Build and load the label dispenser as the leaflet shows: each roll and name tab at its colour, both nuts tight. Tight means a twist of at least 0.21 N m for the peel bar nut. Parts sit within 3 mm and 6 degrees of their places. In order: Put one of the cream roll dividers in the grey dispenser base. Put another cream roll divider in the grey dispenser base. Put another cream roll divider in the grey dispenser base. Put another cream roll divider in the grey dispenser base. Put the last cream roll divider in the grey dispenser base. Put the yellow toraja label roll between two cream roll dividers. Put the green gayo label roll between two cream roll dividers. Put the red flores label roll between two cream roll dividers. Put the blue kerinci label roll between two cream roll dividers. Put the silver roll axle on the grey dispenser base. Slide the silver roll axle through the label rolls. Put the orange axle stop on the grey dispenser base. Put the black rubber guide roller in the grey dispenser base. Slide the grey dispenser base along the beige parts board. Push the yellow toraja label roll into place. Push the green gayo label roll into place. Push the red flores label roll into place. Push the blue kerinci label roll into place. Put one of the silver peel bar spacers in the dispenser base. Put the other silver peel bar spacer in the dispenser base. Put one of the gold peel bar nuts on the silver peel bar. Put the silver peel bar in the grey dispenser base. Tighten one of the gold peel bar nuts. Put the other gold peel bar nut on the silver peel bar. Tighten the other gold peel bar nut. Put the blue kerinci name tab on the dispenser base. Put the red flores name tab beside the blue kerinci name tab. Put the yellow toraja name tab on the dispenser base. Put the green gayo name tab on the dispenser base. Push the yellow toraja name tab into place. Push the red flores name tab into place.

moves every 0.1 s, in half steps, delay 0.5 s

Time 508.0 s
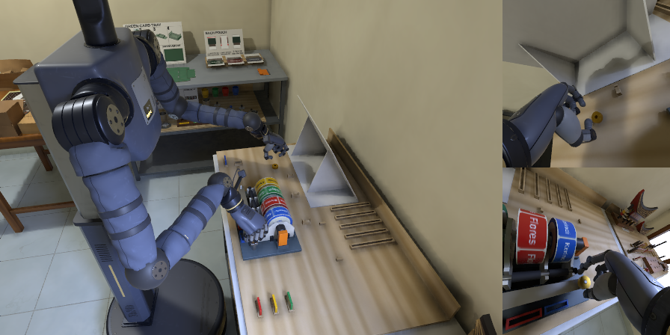C538 R501704418500600500589500454008t498530625i532563626m507545568r490541561l479540555e440656357 L525707527500600500408499462016t517475606i517432607m506456574r490459566l479461559e425652541

Rt511509498i494493497
Rt512510497i494493496
Rt512511497i494492497
Rt511512496i494491496
Rt509513496i495490497
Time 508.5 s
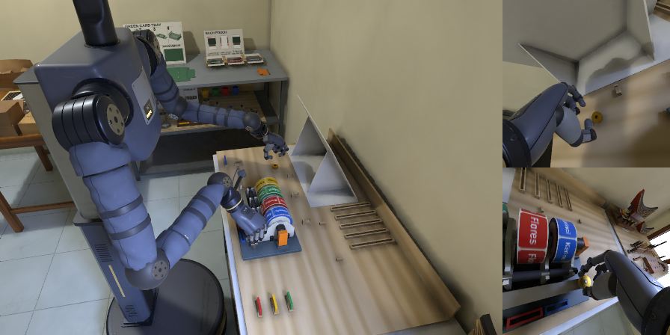C538 R501704418500600501589500454005t502532625i527559625m507545570r490541562l479540556e440656357 L525707527500600500408499462016t517475606i517432607m506456574r490459566l479461559e425652541

hold
Rt500499499i497502500
Rt498496499i498505500
Rt497495500i499506500
Rt494497500i504503500
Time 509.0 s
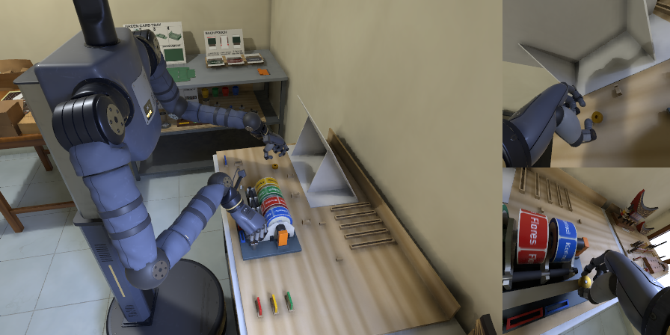C538 R501704418500600501589500454011t514528625i519564625m507545570r490541562l479540556e440656357 L525707527500600500408499462016t517475606i517432607m506456574r490459566l479461559e425652541

Rt489501500i511499500
Rt485506500i514495500
Rt487508500i513493500
Rt494509500i505492500
Rt504511499i498489498
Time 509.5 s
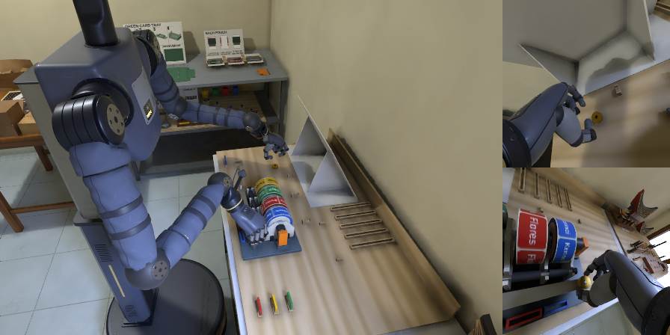C538 R501704418500600500589500453018t515524625i515569625m507545570r490541562l479540556e440656357 L525706527500600500408499462016t517475606i517432607m506456574r490459566l479461559e425652541

Rt510513499i493487497
Rt512509499
hold
Rt512508499i495493497
Ri494493497
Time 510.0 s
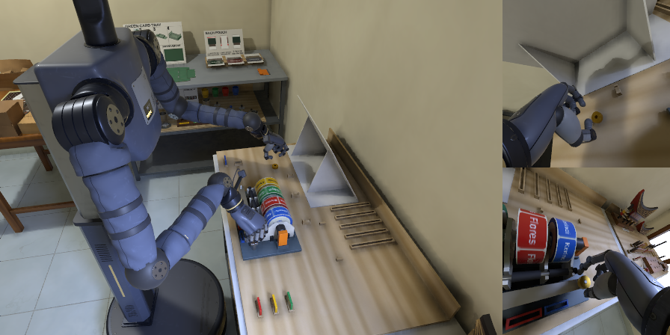C538 R501704418500600500589500453006t498532625i531562625m507545570r490541562l479540556e440656357 L525707527500600500408499462016t517475606i517432607m506456574r490459566l479461559e425652541

Rt512509498i493493496
Rt512510497i493492496
Rt512511496i493491496
Rt512512496
Ri497489497
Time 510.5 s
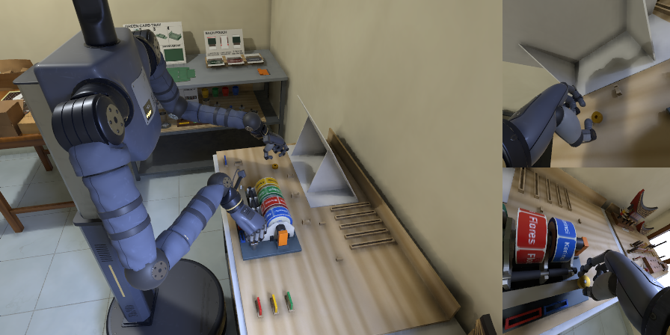C538 R501704417500600500589500454004t503532625i527559625m507545570r490541562l479540556e440656357 L525706527500600500408499462016t517475606i517432607m506456574r490459566l479461559e425652541

Rt504500500i497502500
Rt502497500i498504500
R501500502t501495500i499506500 L500500500
Rt498497500i502504500
Rt492499500i508501500
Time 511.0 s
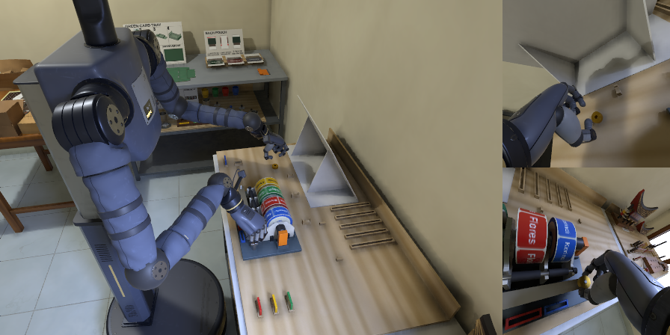C538 R501704418500600500589500454010t512529625i517564625m507545570r490541562l479540556e440656357 L525706527500600500408499462016t517475606i517432607m506456574r490459566l479461559e425652541

Rt486504500i513496500
Rt485507500i514493500
Rt491509500i508492500
Rt501510499i501491499
Rt509513499i495488497
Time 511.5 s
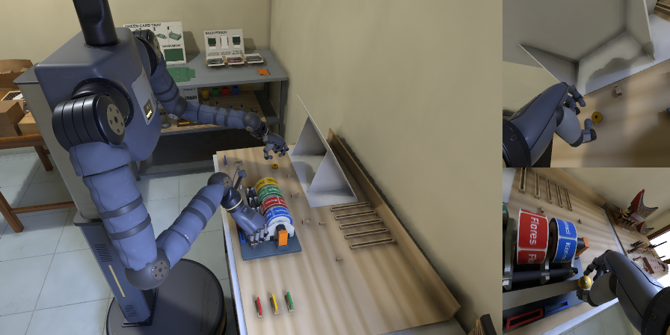C538 R501704418500600501589500454018t513524625i516570625m507545570r490541562l479540556e440656357 L525706527500600500408499462016t517475606i517432607m506456574r490459566l479461559e425652541

Rt510513498i493487496
Rt511508500i495493498
Ri495493498
Rt512507499i495493497
Rt512508498i494493497
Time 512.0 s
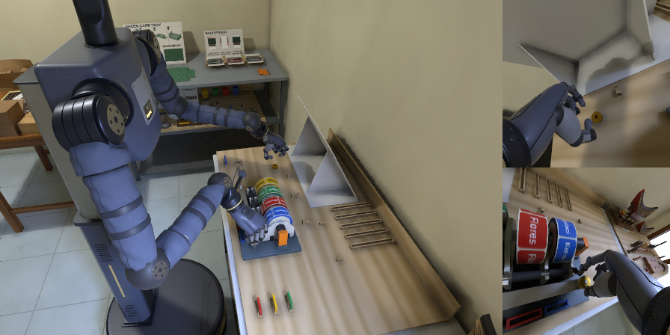C538 R501704418500600500589500454003t499534625i530560625m507545570r490541562l479540556e440656357 L525706527500600500408499462016t517475606i517432607m506456574r490459566l479461559e425652541

Rt513509497i494493496
Rt513510496i494492496
Ri495491496
Rt510513496i495490497
Rt509513496
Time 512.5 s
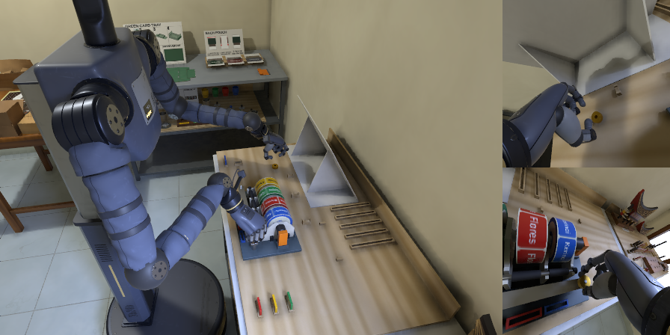C538 R501704418500600501589500454005t503532625i526560625m507545570r490541562l479540556e440656357 L525706527500600500408499462016t517475606i517432607m506456574r490459566l479461559e425652541

Rt503499500i497503500
Rt501496500i499506500
Rt500496500i501506500
Rt495498500i506503500
Rt488502500i512498500
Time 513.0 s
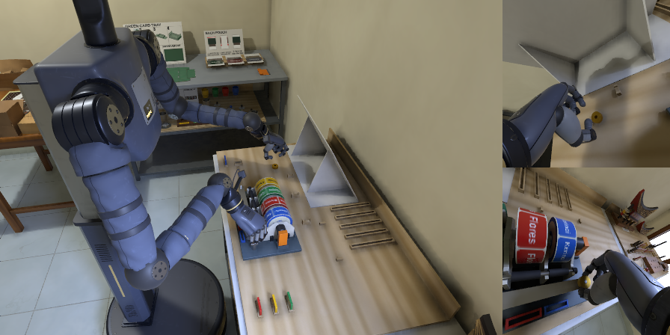C538 R501704418500600500589500454011t512528625i516564625m507545570r490541562l479540556e440656357 L525706527500600500408499462016t517475606i517432607m506456574r490459566l479461559e425652541

Rt484506500i514494500
Rt488508500i511492500
Rt497509500i504492500
Rt506511499i497489498
Rt510513499i493487497
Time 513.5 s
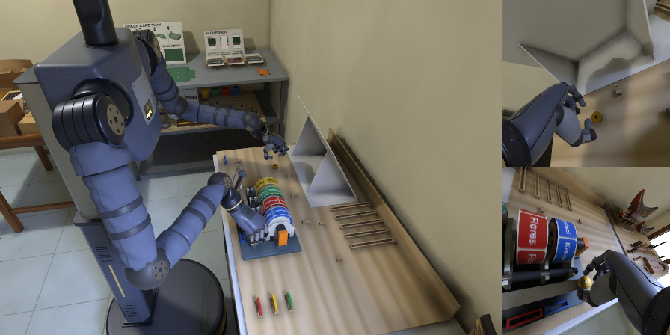C538 R501704418500600501589500454017t512525625i519570625m507545570r490541562l479540556e440656357 L525706527500600500408499462016t517475606i517432607m506456574r490459566l479461559e425652541

Rt512508499i494491497
hold
Rt511507499i495493497
Rt511508499i494493497
Rt512509498i493493497
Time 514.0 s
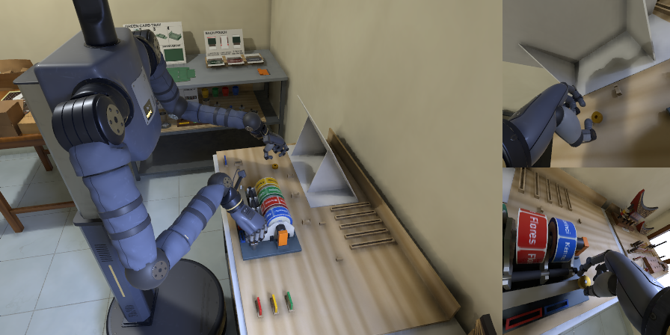C538 R501704418500600500589500453002t500534625i530558625m507545570r490541562l479540556e440656357 L525706527500600500408499462016t517475606i517432607m506456574r490459566l479461559e425652541

Rt513510497i494493496
Rt513511496i494491496
Rt512512496i495490496
hold
Rt503500500i497502500
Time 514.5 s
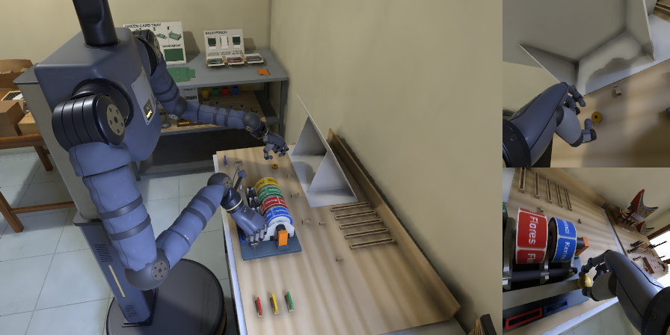C538 R501704418500600501589500454006t504532625i525560625m507545570r490541562l479540556e440656357 L525706527500600500408499462016t517475606i517432607m506456574r490459566l479461559e425652541

Rt502497500i499505501
Rt501496499i500506500
Rt497497500i503504500
Rt490500500i509500500
Rt485504500i514495500
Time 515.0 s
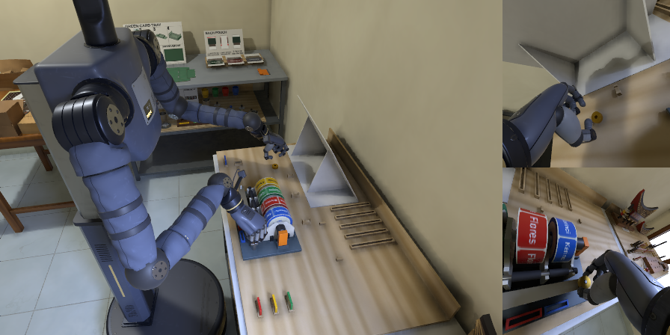C538 R501704418500600501589500454011t514528625i516564625m507545570r490541562l479540556e440656357 L525706527500600500408499462016t517475606i517432607m506456574r490459566l479461559e425652541

Rt486508500i514492500
Rt493509500i507492500
Rt502511500i498490499
Rt509513499i493488497
Rt510512498i493488496
